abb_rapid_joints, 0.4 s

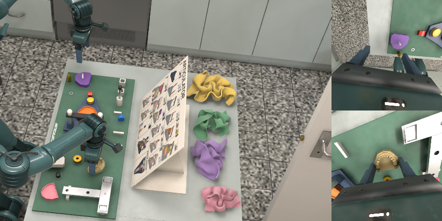R joints 88 35 -96 88 -92 83 57, 510 -165 34, 0 0 -100, -7 -100 0, 63. L joints 103 68 -98 117 -84 91 41, 396 297 122, 0 0 -100, -14 -99 0, 90. Torso joints 379. Base. Camera 672 -1226 1543, 4 66 -75, 99 6 10
T_ROB_R: MoveAbsJ [87.6,35.2,-95.8,87.9,-91.6,82.6,57.0], vmax, fine, tool0;
T_ROB_R: g_MoveTo 63.3;
T_ROB_L: MoveAbsJ [103.0,68.0,-98.2,116.8,-83.9,91.3,40.7], vmax, fine, tool0;
T_ROB_L: g_MoveTo 89.5;
Set_torso [378.8];
Set_base [0.0,0.0,0.0];

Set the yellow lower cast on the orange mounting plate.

T_ROB_R: MoveAbsJ [94.1,34.4,-93.8,88.8,-86.5,88.3,55.0], vmax, fine, tool0;
T_ROB_R: g_MoveTo 53.4;
T_ROB_L: MoveAbsJ [102.8,68.0,-98.1,116.8,-84.0,91.3,40.7], vmax, fine, tool0;
Set_base [-0.1,-0.2,0.0];
